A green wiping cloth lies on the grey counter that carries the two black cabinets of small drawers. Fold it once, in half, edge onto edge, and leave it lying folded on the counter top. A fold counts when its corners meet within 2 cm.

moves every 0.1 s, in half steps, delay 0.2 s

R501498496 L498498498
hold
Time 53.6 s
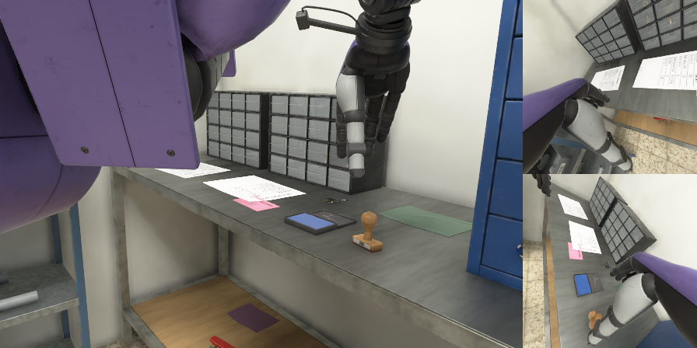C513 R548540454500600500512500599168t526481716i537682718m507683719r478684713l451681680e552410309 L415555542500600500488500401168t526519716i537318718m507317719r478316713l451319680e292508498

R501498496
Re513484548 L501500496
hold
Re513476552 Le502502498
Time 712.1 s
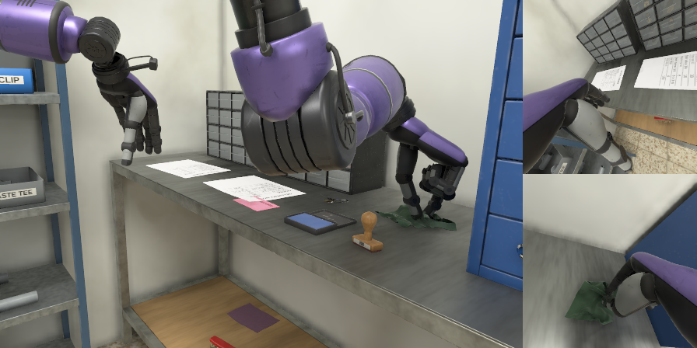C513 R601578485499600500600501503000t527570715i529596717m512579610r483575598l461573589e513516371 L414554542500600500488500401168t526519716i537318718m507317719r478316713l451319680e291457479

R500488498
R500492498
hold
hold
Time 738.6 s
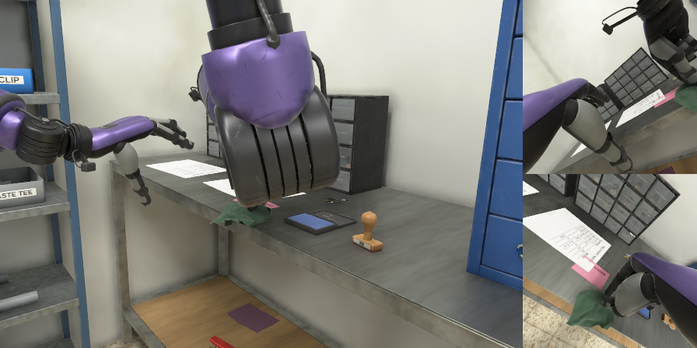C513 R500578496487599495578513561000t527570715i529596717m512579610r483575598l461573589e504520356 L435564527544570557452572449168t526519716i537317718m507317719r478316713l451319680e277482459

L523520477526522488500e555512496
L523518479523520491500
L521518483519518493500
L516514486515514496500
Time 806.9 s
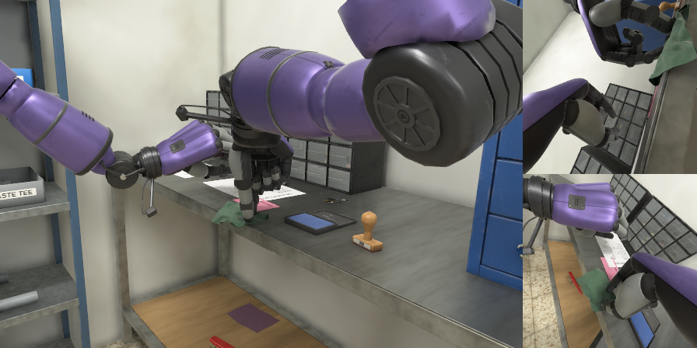C513 R496580487500600501520499598006t526562717i527611719m511576628r483571614l463568603e543504339 L484563548565534568436573525013t526446717i536391719m503423630r482429616l462432604e342483450

L467500445505482491500
R499504494 L464508438508482487500
L466510439508482485500
L474510444508482487500
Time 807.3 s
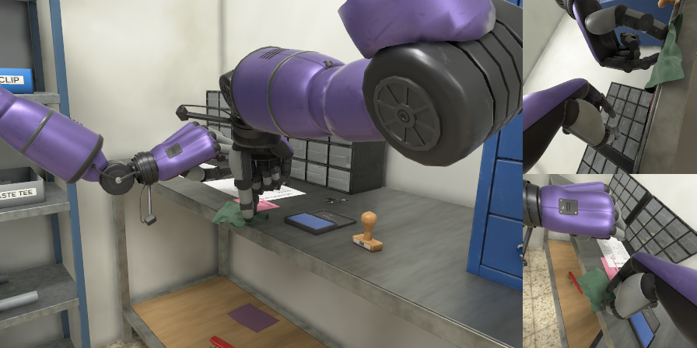C513 R495580487500600501520499598006t526562717i527611719m511576628r483571614l463568603e543504339 L480563541558531575436574520013t526446717i536391719m503423630r482429616l462432604e330490448

R501506496 L476508454508484489500
L483506465505488493500
L488502474505492495500
hold
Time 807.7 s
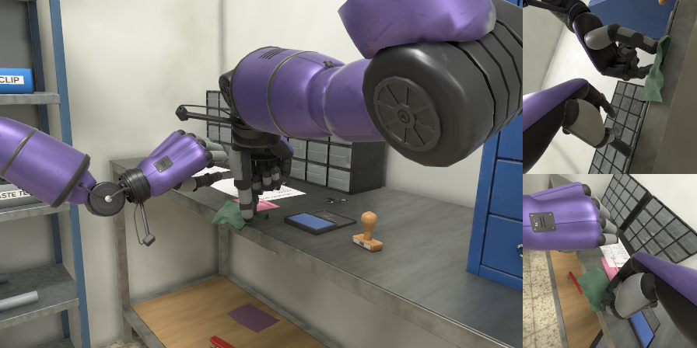C513 R495580487500600501520499598006t526561717i527611719m511576628r483571614l463568603e543504339 L472565531549522584440579515013t526446717i536391719m503423630r482429616l462432604e327500436

R501504496 L499498492500498498500
hold
hold
L499498496
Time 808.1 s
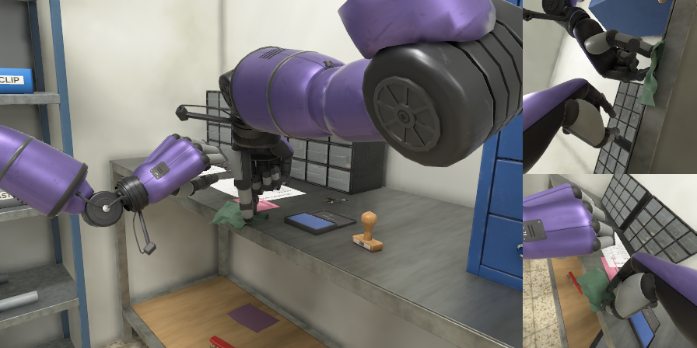C513 R495580487500600501520499598006t526561717i527611719m511576628r483571614l463568603e543504339 L471565529547519586441580515013t526446717i536391719m503423630r482429616l462432604e328501434

hold
hold
L499496496
hold
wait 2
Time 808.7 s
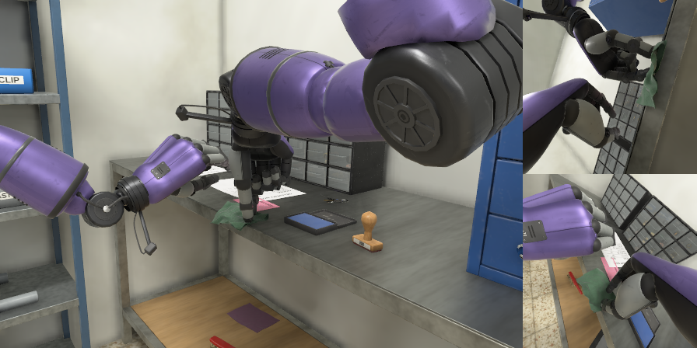C513 R495580487500600501520499598006t526561717i527611719m511576628r483571614l463568603e543504339 L472565529547520586441580514013t526446717i536391719m503423630r482429616l462432604e328501434

hold
hold
hold
hold
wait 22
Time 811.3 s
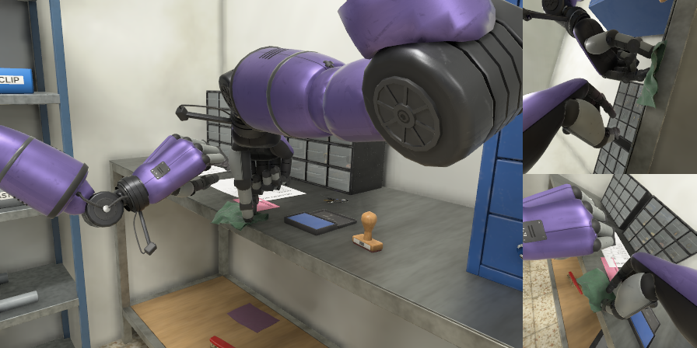C513 R495580487500600501520499598006t526561717i527611719m511576628r483571614l463568603e543504339 L472565529547519586441580514013t526446717i536391719m503423630r482429616l462432604e328501434

hold
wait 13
L491496491498502500500t500504500i499496500
L484496482496502497500i499495500
L473500474495504495500
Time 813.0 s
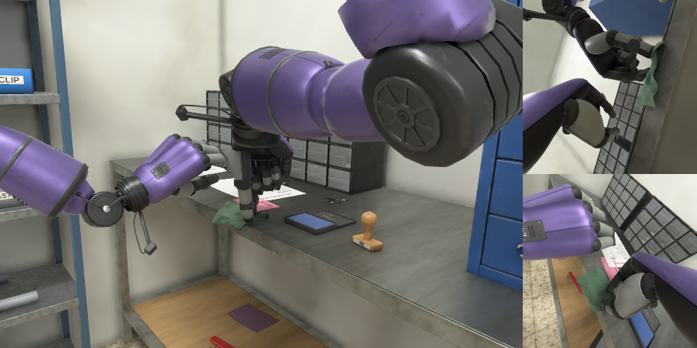C513 R495580487500600501520499598006t526561717i527611719m511576628r483571614l463568603e543504339 L471565528548520586441580514014t526447717i537390719m503423630r482429616l462432604e327502434

L468502467493506493500t501501500
L461506458491508491500e466510495
L461508450491508491500
L459516446490508488500
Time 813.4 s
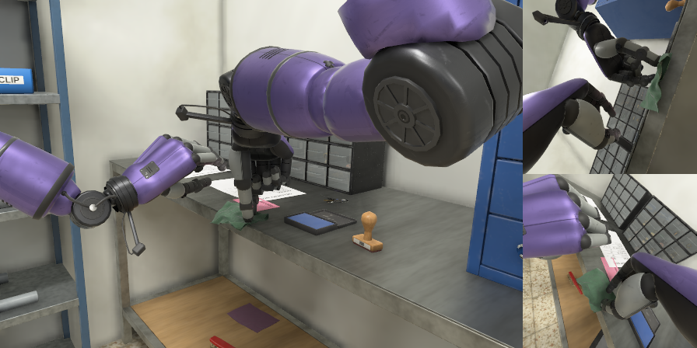C513 R495580487500600501520499598006t526561717i527611719m511576628r483571614l463568603e543504339 L465565522551524583445583511018t526450717i537387719m503424630r482429616l462432604e315504434

R501504496502498500500 L463520444490510488500
L470526443490510488500
L478530444490510488500
L486536443490508488500
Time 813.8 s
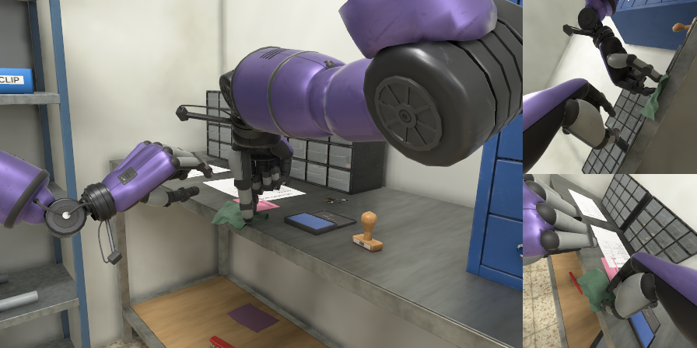C513 R495580487500600501519499598006t526561717i527611719m511576628r483571614l463568603e543504339 L458570510558527577451587506018t526450717i537387719m503424630r482429616l462432604e304507431

L493538449489508490500
L505542450489508492500
L511544453487508492500
L518542458489506492500
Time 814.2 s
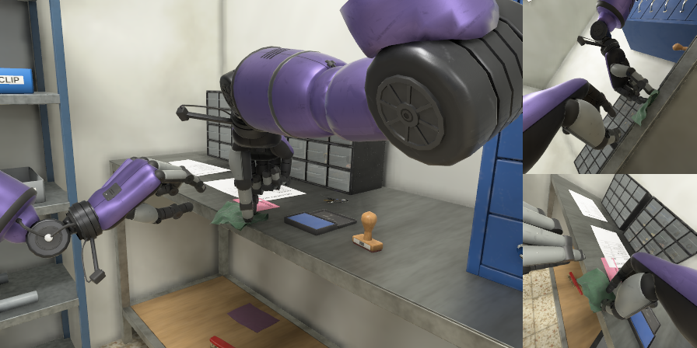C513 R495580487500600501519499598006t526561717i527611719m511576628r483571614l463568603e543504339 L456577500564528571458591502018t526450717i537387719m503424630r482429616l462432604e305509428

L523534469491504495500
L525526477490504497500
L525520483492504499500
L520514489494502501500
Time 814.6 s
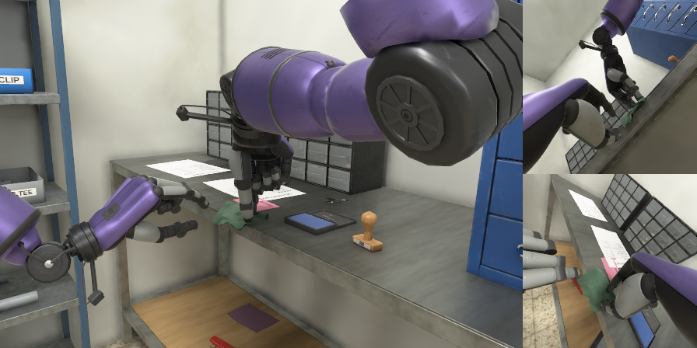C513 R495580487500600501519499598006t526561717i527611719m511576628r483571614l463568603e543504339 L460585492570528566465594498018t526450717i537387719m503424630r482429616l462432604e315511423

L513508492494500501500
L507504495
hold
hold
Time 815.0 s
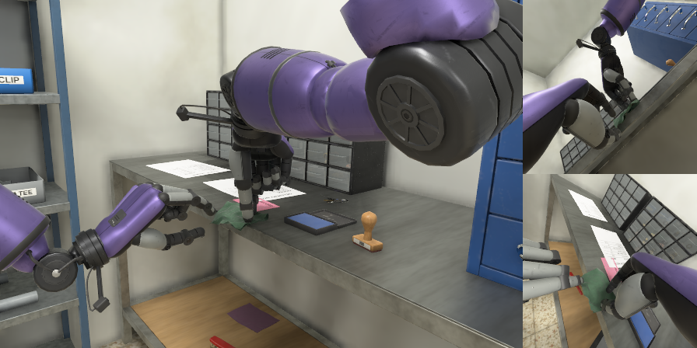C513 R495580487500600501519499598006t526561717i527611719m511576628r483571614l463568603e543504339 L464589490572529563466594495018t526450717i537387719m503424630r482429616l462432604e324510419

hold
hold
hold
hold
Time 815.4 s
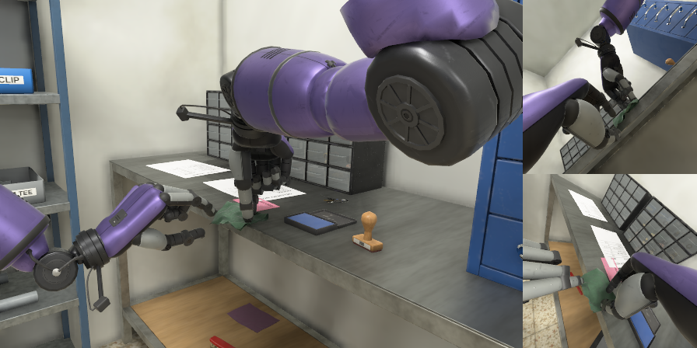C513 R495580487500600501519499598006t526561717i527611719m511576628r483571614l463568603e543504339 L464589490571530563466594494018t526450717i537387719m503424630r482429616l462432604e324511420

hold
hold
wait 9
L508496503
L517494510500500502500
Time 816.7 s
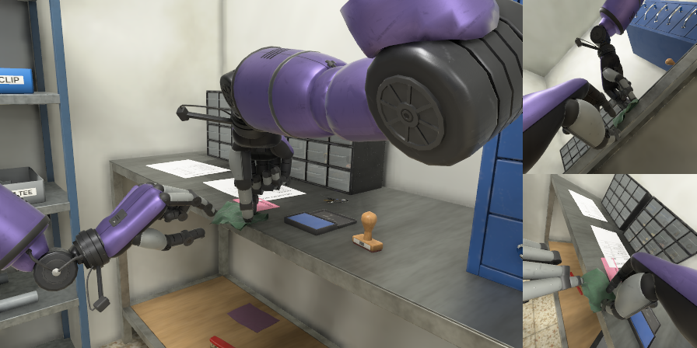C513 R495580487500600501519499598006t526561717i527611719m511576628r483571614l463568603e543504339 L464589490571530563466594494018t526450717i537387719m503424630r482429616l462432604e324511420

L522494513
R501506496 L523494511
L519494509
R501504496 L517492508
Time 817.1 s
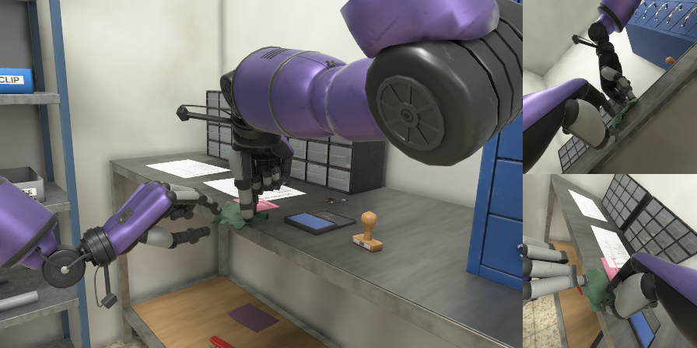C513 R495580487500600501519499598006t526561717i527611719m511576628r483571614l463568603e543504339 L468589493572530563465594494018t526450717i537387719m503424630r482429616l462432604e328509420

L513492508
L510490503t500499500i498497500
L504488501i496498500m501500500
L498488498t500497500i495502500m503500500
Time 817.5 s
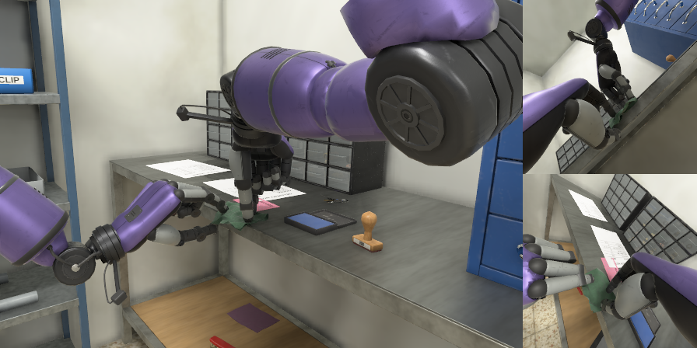C513 R495580487500600501519499598006t526561717i527611719m511576628r483571614l463568603e543504339 L472588496571530563465594494019t526450717i537386719m503424630r482429616l462432604e336507419

L495488495t500497499i495498499m503500499r500500499l501500499
L491488495t501490498i497506498m503500495r500500495l501499496
L491486493t500497500i497503500m502499501r501500500l501500500
L491490493i497505501m502500503r500500502
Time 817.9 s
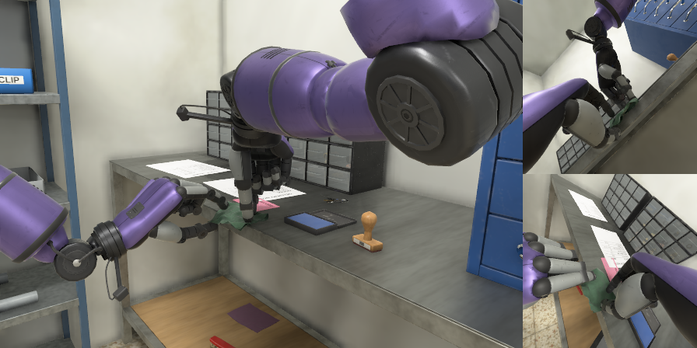C513 R495580487500600501519499598006t526561717i527611719m511576628r483571614l463568603e543504339 L472586496571531563464593494014t527445716i532385718m507424627r482429614l463432603e331508421

L491492493t499501502i498506501
L493492493i499509500
L493494495t500497500i499505500m501499500
L495496495t500494500i499505500
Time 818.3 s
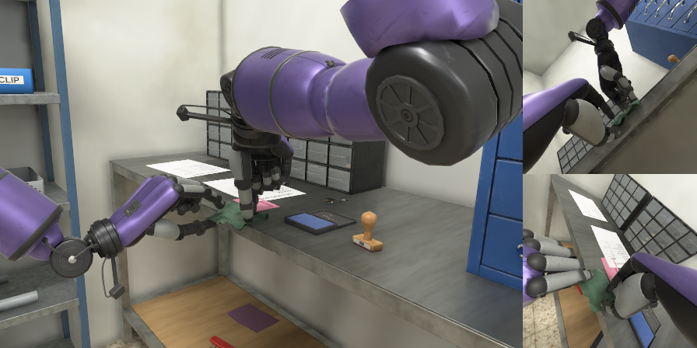C513 R495580487500600501519499598006t526561717i527611719m511576628r483571614l463568603e543504339 L470585495571532563464593494010t527444718i529391720m509424630r483430616l463432604e327509422

L495498495t500496499i499503499r500500499
L495500495t500491497i500509497m500500495r500499495l500499496
L495500495t500499500i499501500m501500500r500500499l500499500
L497500495t500495499i500504499m501500498r500500498l500500499
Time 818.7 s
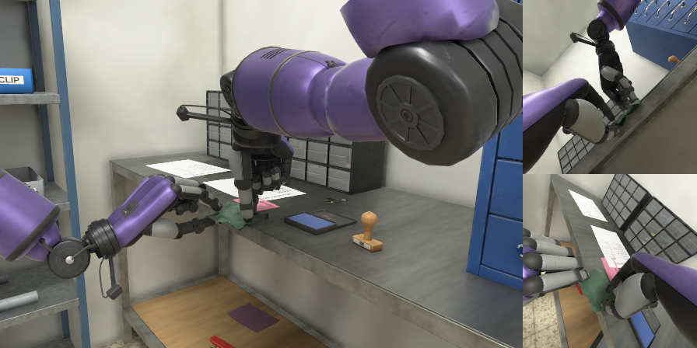C513 R495580487500600501519499598006t526561717i527611719m511576628r483571614l463568603e543504339 L469585495571531563465593494000t527437717i529400718m510423628r483429614l463432603e326509422

L497500495t501489497i501510497m500500495r500499496l501499496
Lt502481493i503519493r500500495
L497500495t501485495m500500494r500500495l501499496
Lm500500495r500499495l501499496
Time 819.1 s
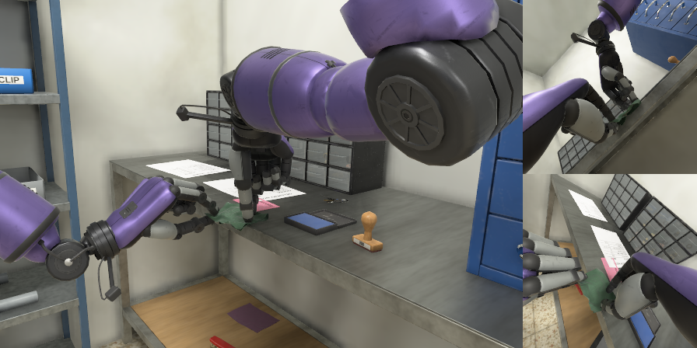C513 R495580487500600501519499598006t526561717i527611719m511576628r483571614l463568603e543504339 L469586494571531563465593494000t527431715i529406717m511423623r483429609l463430599e326509422

Lm500500495r500499495l501499496
Lm500500495r500499495l500499496
Lt501485495m500500495r499499495l500499496
Lm500500495r499499496l500499496
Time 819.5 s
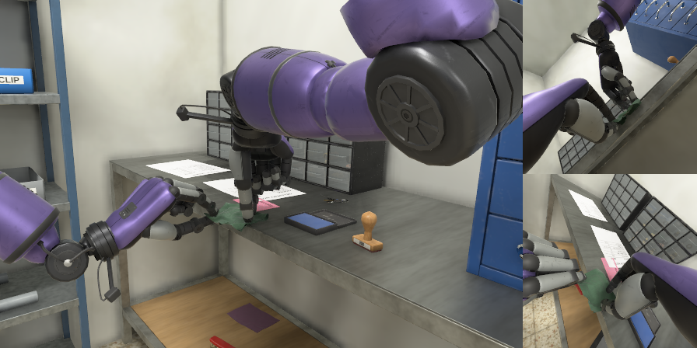C513 R495580487500600501519499598006t526561717i527611719m511576628r483571614l463568603e543504339 L469586494571531563465593494000t527430715i529406717m511423618r483429604l463429594e326509422

Lm500499495r499498497l500499497
Lm500499496r500498498l500499498
Lm500499497r500497498
hold
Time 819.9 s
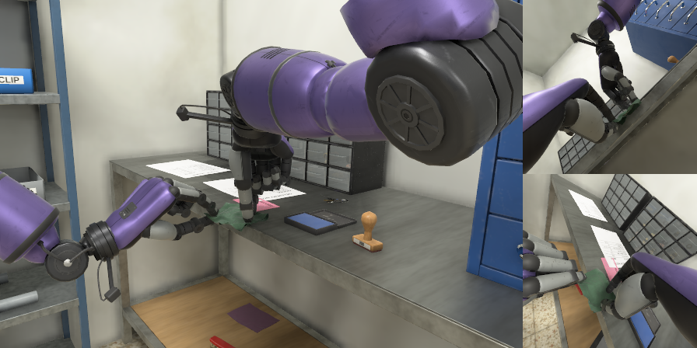C513 R495580487500600501519499598006t526561717i527611719m511576628r483571614l463568603e543504339 L469586494571531563465593494000t527430715i529405717m511421611r482427599l462427590e326509422

hold
hold
hold
hold
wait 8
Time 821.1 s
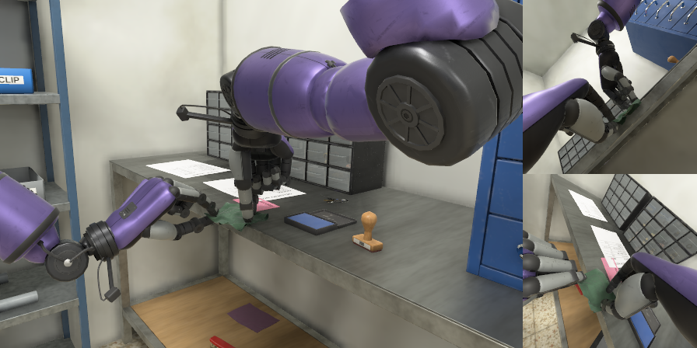C513 R495580487500600501519499598006t526561717i527611719m511576628r483571614l463568603e543504339 L469586494571531563465593494000t527430715i529405717m511421610r483425598l461427589e326509422

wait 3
L501492496496500501500
L503486496492500503500
L502476498487500506500
L500472500486502510500
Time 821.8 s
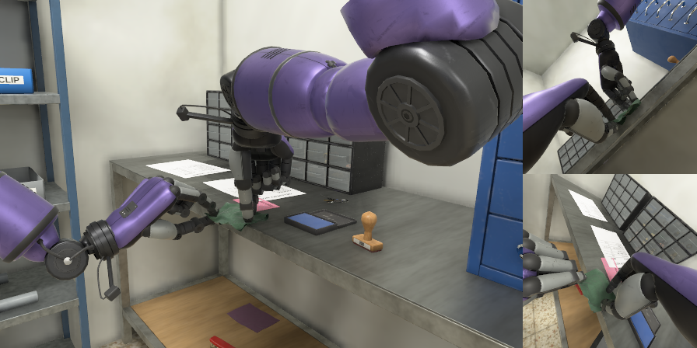C513 R495580487500600501519499598006t526561717i527611719m511576628r483571614l463568603e543504339 L469586494570534562464593491000t527430715i529405717m511421610r483425598l461427589e323509423

L500468502484502512500
L500468502484504512500
R503504496 L502466502482506512500
R504504499 L503468505482508510500
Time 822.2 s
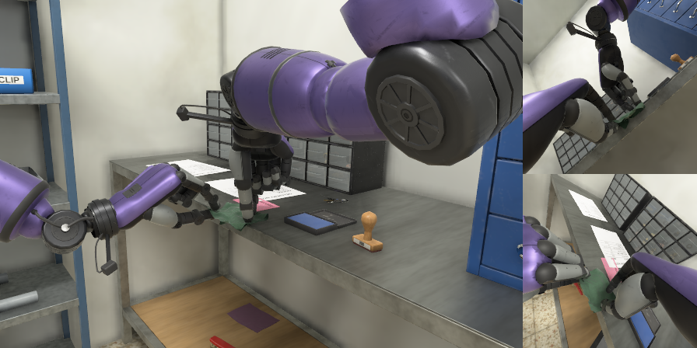C513 R495580487500600501519499598006t526561717i527611719m511576628r483571614l463568603e543503339 L469582495566547558456588481000t527430715i529405717m511421610r483425598l461427589e310509427

R508504501 L507472505484510510500
R510504503 L509478507486510510500
R513504506 L514480512485510508500
R517504508 L516482514485510508500
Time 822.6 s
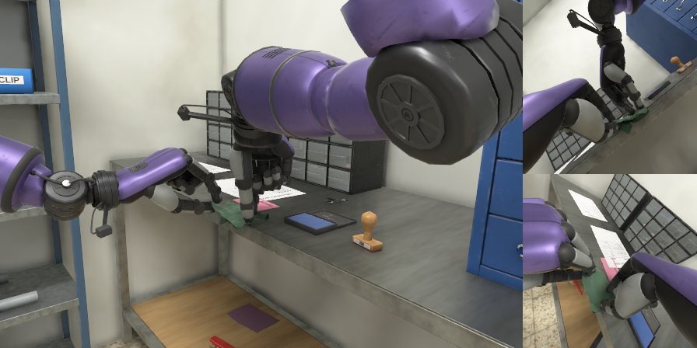C513 R496580488500600501519499598007t527560717i527611719m511576628r483571614l463568603e544503340 L471577496563562547445578472000t527430715i529406717m511421610r483425598l461427589e298507432

R519504511 L516486516487508508500
R519504511 L514488512489508509500
R519504509 L517488510491510507500
R519504509 L514488512493510505500
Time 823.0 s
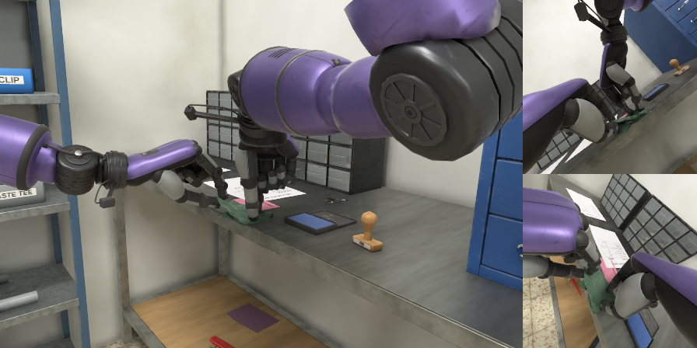C513 R500580491500600501519499598008t527560717i527611719m511576628r483571614l463568603e545502342 L475575499562571535437571467000t527430715i529406717m511421610r483425598l461427589e298504437

R517504510 L514490512494508503500
R517504508 L513490508497504504500
R515504506 L512492504500502502500
R514504504 L510494501
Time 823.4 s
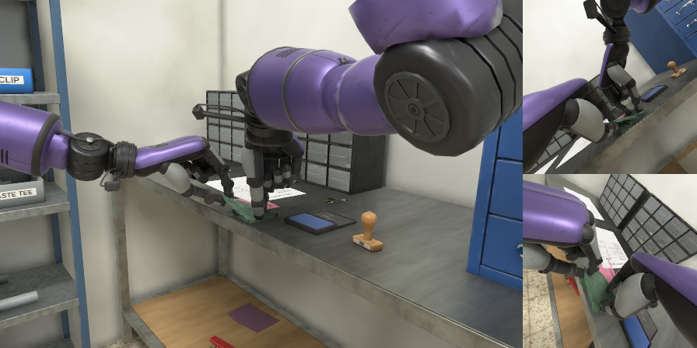C513 R502580493499600501519499598008t527560717i527611719m511576628r483571614l463568603e546502343 L478575501561574528434568468000t527430715i529406717m511421610r483425598l461427589e300501442

R508504501 L506494501
R506504501 L504494499
hold
hold
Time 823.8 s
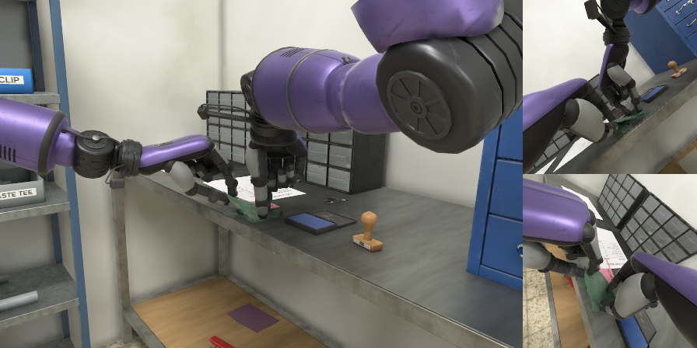C513 R505580495500600501519499598008t527560717i527611719m511576628r483571614l463568603e547501344 L480574503561574528433567469000t527430715i529406717m511421610r483425598l461427589e303500443

hold
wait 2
L499496496
hold
hold
